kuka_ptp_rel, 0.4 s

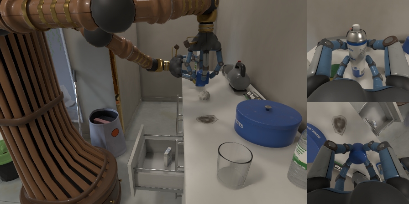R joints 17 89 -86 72 88 -93 -35, 798 -19 622, 1 0 -100, 0 100 0, 50, tips 0 -35 178, 34 0 178, 0 35 179, -35 -1 178. L joints -54 84 125 115 31 -70 16, 816 232 591, 100 2 -5, 5 -71 71, 68, tips 0 45 177, 43 -10 176, 7 -43 176, -40 8 176. Torso joints 252. Camera 693 -839 869, -13 90 -42, 99 13 -4

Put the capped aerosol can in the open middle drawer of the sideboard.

R: PTP_REL {A1 -4.45, A2 5.80, A3 3.17, A4 -4.17, A5 3.91, A6 -5.05, A7 0.82}
R: GRIP(35.4)
R: SET_ring({ring_x -0.5, ring_y 1.6, ring_z -0.5})
L: PTP_REL {A1 0.78, A2 -2.15, A3 -1.38, A4 2.66, A5 -4.02, A6 -10.16, A7 4.45}
L: GRIP(53.1)
L: SET_index({index_x 0.1, index_y 4.4, index_z 0.0})
L: SET_middle({middle_x -2.9, middle_y 0.0, middle_z 0.0})
L: SET_ring({ring_x 0.9, ring_y -5.5, ring_z -0.9})
